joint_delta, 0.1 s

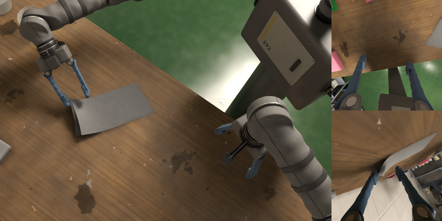R joints 65 36 -53 43 -101 112 72, 649 -253 52, -6 82 -57, -94 15 31, 55. L joints 102 45 -73 124 -118 135 -146, 379 170 258, 0 0 -100, 3 -100 0, 124. Camera 775 247 1261, -27 -25 -93, -85 52 11

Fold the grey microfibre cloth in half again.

R499500501500501500500500
